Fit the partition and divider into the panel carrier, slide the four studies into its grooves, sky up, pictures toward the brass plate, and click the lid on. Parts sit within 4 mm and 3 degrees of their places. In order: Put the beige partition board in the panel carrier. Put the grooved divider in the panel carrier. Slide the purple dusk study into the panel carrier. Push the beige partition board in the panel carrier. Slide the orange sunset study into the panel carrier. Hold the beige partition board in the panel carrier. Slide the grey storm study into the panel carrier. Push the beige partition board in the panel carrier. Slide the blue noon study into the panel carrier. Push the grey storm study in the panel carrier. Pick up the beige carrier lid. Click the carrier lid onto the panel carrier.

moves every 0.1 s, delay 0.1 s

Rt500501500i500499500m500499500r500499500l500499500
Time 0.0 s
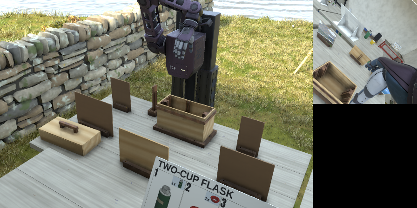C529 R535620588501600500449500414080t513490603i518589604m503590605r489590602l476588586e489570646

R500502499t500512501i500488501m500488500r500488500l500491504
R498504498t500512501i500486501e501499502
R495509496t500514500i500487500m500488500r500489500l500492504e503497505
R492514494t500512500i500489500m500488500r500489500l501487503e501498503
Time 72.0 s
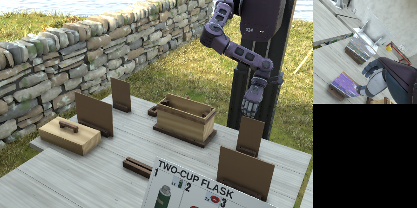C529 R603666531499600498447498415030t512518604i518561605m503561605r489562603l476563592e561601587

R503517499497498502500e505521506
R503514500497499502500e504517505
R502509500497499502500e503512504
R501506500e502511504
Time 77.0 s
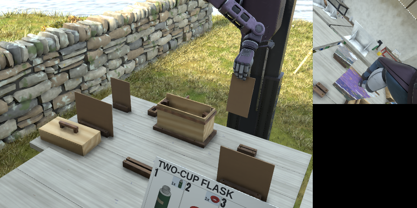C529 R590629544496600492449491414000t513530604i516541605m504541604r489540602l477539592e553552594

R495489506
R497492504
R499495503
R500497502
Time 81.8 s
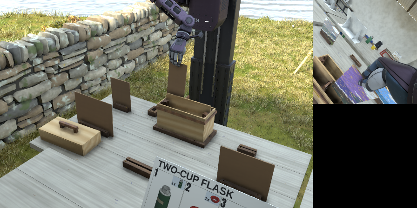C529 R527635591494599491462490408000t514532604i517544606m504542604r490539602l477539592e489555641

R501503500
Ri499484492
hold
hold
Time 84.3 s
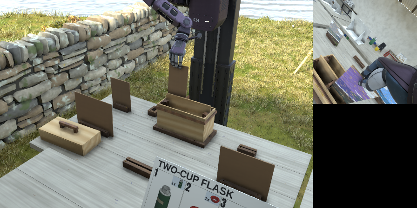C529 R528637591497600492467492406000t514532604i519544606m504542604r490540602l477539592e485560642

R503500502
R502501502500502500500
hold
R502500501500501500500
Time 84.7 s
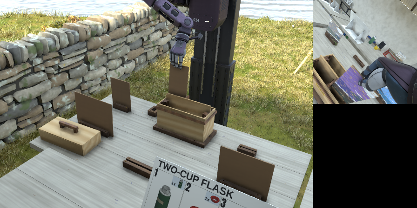C529 R528637591498600493465492407000t514532604i519544606m504542604r490540602l477539592e485561641

hold
Ri497485493r500498499
hold
hold
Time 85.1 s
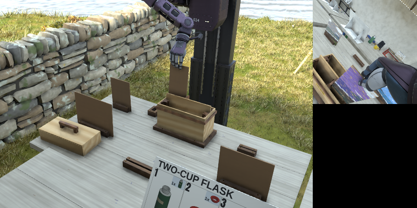C529 R528637592498600493464492407000t514532604i519544606m504542604r490540602l477539592e485561641

Rt499525488i497487494m500493496
hold
hold
Ri495489495m499492496r501497498l501500500
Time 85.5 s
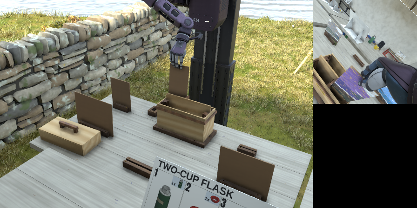C529 R528637592498600493464492407000t513531605i521543606m505542604r490540602l477539592e485561641

hold
Rt500525488i497486494m500494497
Ri500481491m502497499r500499500
Rt501523489i501478489m502497498l499500500
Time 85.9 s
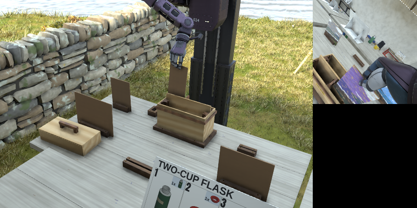C529 R528637592498600493464492407000t512533604i514545606m502541604r490539601l478539592e485561641

Rm501495497
Ri499482491m501493496r500497498
Ri498485493l501499499
hold
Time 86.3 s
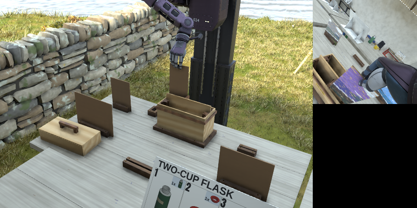C529 R528637592498600493464492407000t513532604i518543606m503542604r490540602l477540592e485561641

hold
hold
Rr501498499l500501500
hold
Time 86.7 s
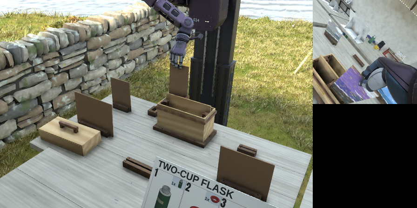C529 R528637592498600493464492407000t513532604i518543606m503542604r489540602l478539591e485561641

hold
hold
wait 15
Rt501524489i498484493m501492496r500498499l499500500
R501499500500501500500
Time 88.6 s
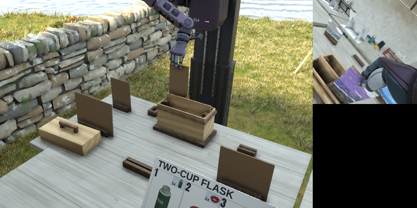C529 R528637592498600493464492407000t513532604i518543606m503542604r490541602l478540591e485561641

hold
R501500500500501500500i499483492m499490494
R500500499500502500500i499483491m498489493
Rm500491494
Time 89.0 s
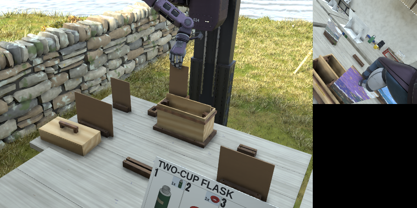C529 R528637591498600493463492408000t513532604i517543606m505542604r490540602l477540591e485561641

R500499499500502501500i498484493m501493496
R500499499500502501500i498485493m501494496
R500500499500502500500m502496498
R500500500i498484492m500493495
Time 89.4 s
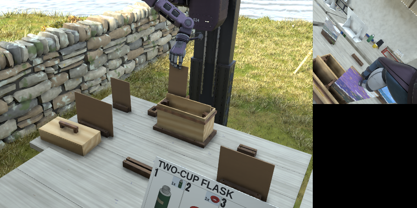C529 R528637591497600493460492409000t513531604i518543606m504542604r490540602l477540591e486561641

R500500500500501500500
Rm501494497
Rm502496498
hold
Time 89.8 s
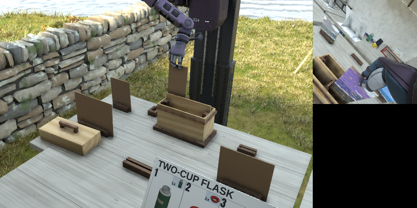C529 R527638591497600493459492409000t513531604i518543606m502541603r490540602l477540591e486561641

Ri498485493m501494497
hold
hold
R503500502500501501500i499483492
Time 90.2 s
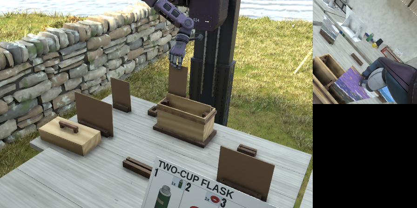C529 R527638591497600493459492409000t513532604i517543606m502542604r489541602l477540591e486561640

R504500503500502501500
R504502502
R502503501500501500500
hold
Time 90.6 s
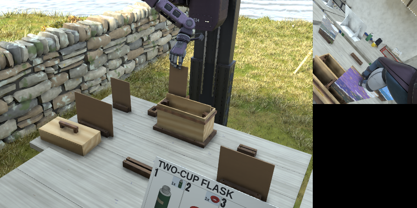C529 R528638591496600493457492410000t513532604i517543606m502542604r490541602l477540591e487562640

hold
hold
hold
R502500500500499500500
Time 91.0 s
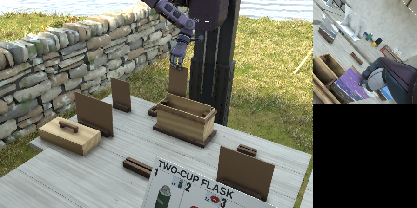C529 R528639591496600493457492410000t513532604i517543606m502542604r490541602l477540591e487562639

hold
R501500500501499500500
R501501501
R501502501
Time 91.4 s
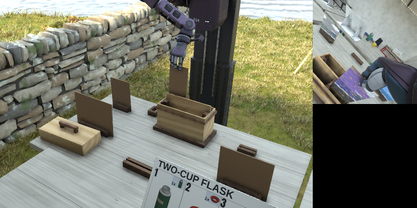C529 R528639591497600494458493410000t513532604i517543606m502542604r490541602l477540591e487562640

R501503500
R501501500
Rt500524489m502493496r500499500
hold
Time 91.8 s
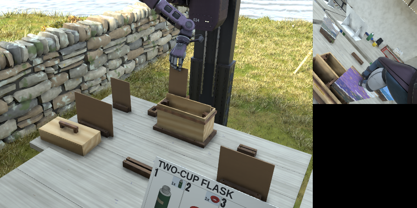C529 R528640591497600494458493410000t513532604i517543606m502542604r490541602l477540591e487563639

hold
R501500500m500491495r501497499
R501502500
R501504499501500499500
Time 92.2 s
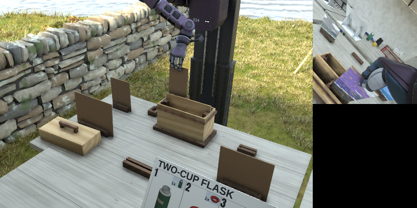C529 R528640591497600494458493410000t513531604i517543606m505542604r489541602l477540591e487563639

R501505499
R500507499
R500508499501500500500
R500508498
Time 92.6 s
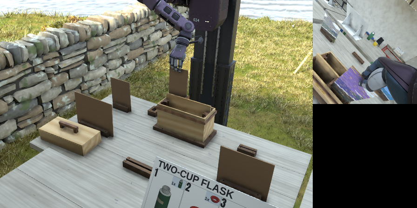C529 R527642591498600495458494409000t513531604i517543606m505542604r490540602l477540591e486564639

R500506499501501499500
R501504499
R501502500501500500500
hold
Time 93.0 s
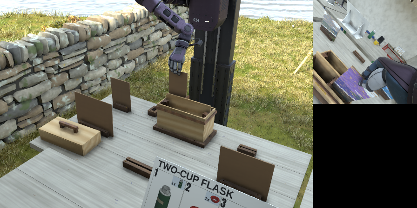C529 R527645590499600496457496410000t513531604i517543606m505542604r490540602l477540591e486567639

hold
hold
R501502500
R501507500e500507500
R501515501e500515500
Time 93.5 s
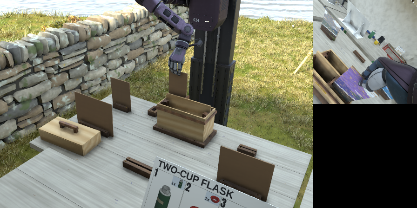C529 R527645590498600497457496410000t513531604i517543606m505542604r490540602l477540591e487567638

R501522501e500521500
R501527500e501526499
R502527500e500527499
R502522500e500523500
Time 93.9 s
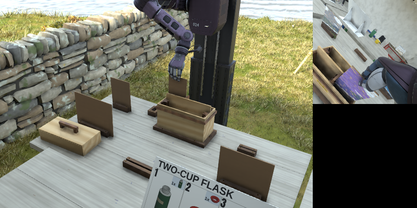C529 R527654590498600497457497410000t513531604i517543606m505542604r490540602l477540591e487575638

R501520500e500521500
R501520501e500520500
R501518501e500518500
R501517500t501524489m500491494e500518500
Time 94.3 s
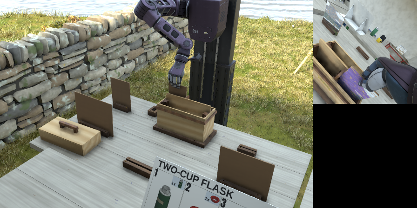C529 R527664590498600497457497410000t513531604i517543606m505542604r490540602l477540591e487585638

R501516500e500517500
R501514500m501493496e500515501
R501509501m502496498e500511502
Rm501495497
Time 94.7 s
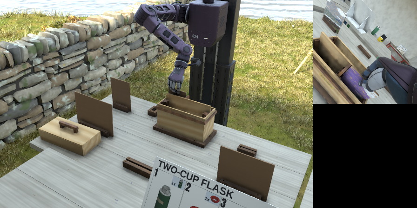C529 R527671590498600497457497410000t513531604i517543606m503541604r490540602l477540591e487591638

Rm500492495
hold
Rm501493496
hold
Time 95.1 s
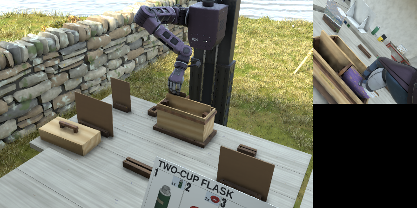C529 R527671590498600497457496410000t513531604i517543606m504542604r490540602l477540591e487593639

Rm500492495
R502501500
R502503500
R501503500m501493496
R501503501
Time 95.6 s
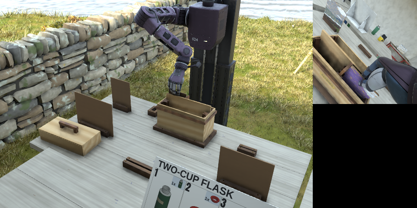C529 R527672590498600497457497410000t513531604i517543606m503541604r490540602l477540591e487593638

hold
Rm499491495
hold
Rm499490493
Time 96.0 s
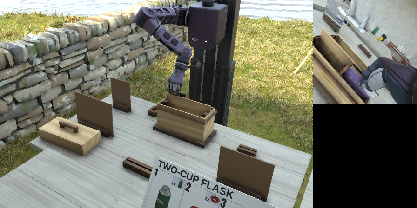C529 R527673590498600497457496410000t513531605i518542605m507541604r490540602l477540591e487594638

R501500500m498489493
Rt500513496i499492497m499494497r500499499
Rt501500500i500499500m503500500r500501500
Rt500498500i500502500m504503501r500502500l500502500
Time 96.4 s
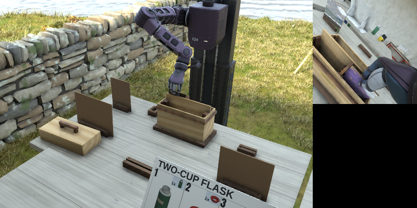C529 R527673590498600497457496410000t513530605i517543606m504541604r490540602l477540591e487594638

Rt500497499i500505500m503504500r500504500l499504500
Rt500495499i500511500m502508500r500512501l499511501
Rt500496499i500513499m500511501r500510500l499511501
Rt500499500i501510500m498512502r500505500l500507500
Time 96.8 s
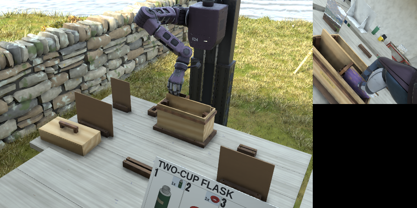C529 R527673590498600497457497410008t513526604i517546606m507546603r490547602l476548592e487594638

Ri500504500m496510502r500505500l501505500
Rt500502500m496510503r500504500
Rm496509504
R499501499m496509504
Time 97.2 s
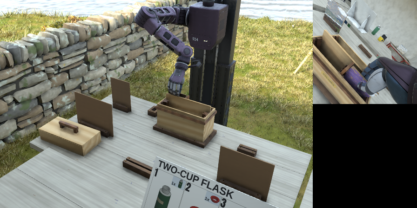C529 R528672591498600497458496410013t513526604i517552605m504551603r490552601l477554592e487594638

R500502500m497510504r499502501
R499501500m497510504
R499499500m499510504
R499496500r500499500
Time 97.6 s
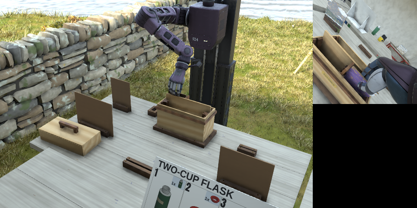C529 R528672591498600497458496409013t513526604i517552605m501553605r489554602l477555592e487593638

R499493500
R500491500m500507502
R500491500m501503501
R500488501m502495499
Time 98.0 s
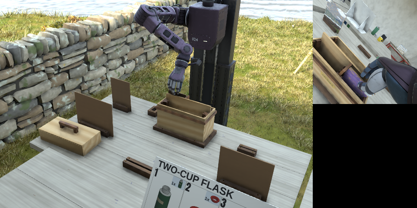C529 R528669591498600497457496410018t513526604i517552605m501561608r489553602l477555592e487591639

R498483501m502492498
R493483503499502500500m501493498
R484488505498504500500
R478492507498504501500
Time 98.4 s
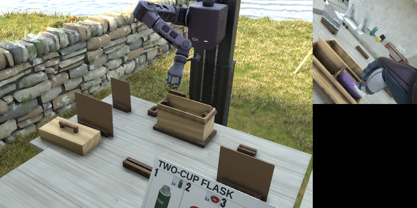C529 R525663592498600496456496410014t513526604i517552605m503553606r489553602l477555592e485587641

R476494507498504501500
R480496506499503501500
R487497504499503501500
R493498502
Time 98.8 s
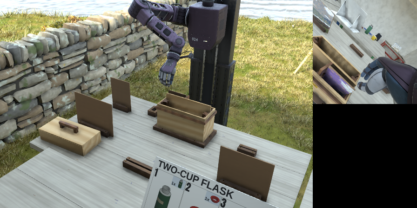C529 R516661594497600494452493413013t513526604i517552605m503553606r489553602l477555592e479585648

hold
hold
hold
R498500502t499491500i500509500m500508499r500509500l500509500
R494500505
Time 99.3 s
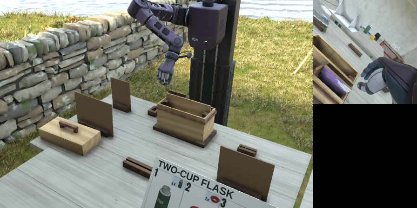C529 R514661595497600493450493413014t513526604i517553605m503553605r489553602l477555592e478585649

R487500509m500507500
R480501512e487496517
R473502516e481498525
R467502519e478501532
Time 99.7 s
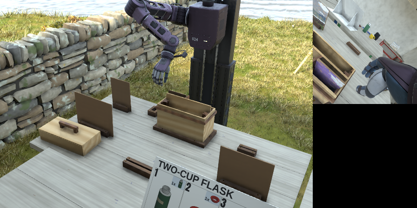C529 R508661599497600493451493413031t512518604i517561605m503561605r489562602l477563592e474584654

R463502521e473509541
R461502522500501500500e470520549
R462503523e470529556
R462503523e476531558
